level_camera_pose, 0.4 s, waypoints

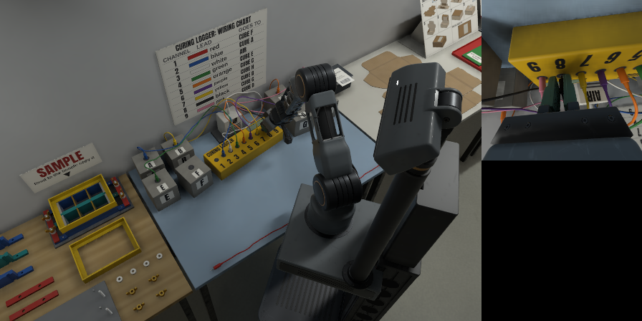R 62 1152 1087, -37 86 35, -70 -1 -71, 10. Base. Camera 1242, -3 78 62, 100 4 0
R516788522463586535430499429010 B500500500

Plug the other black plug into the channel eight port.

R515791522463586535430499429000
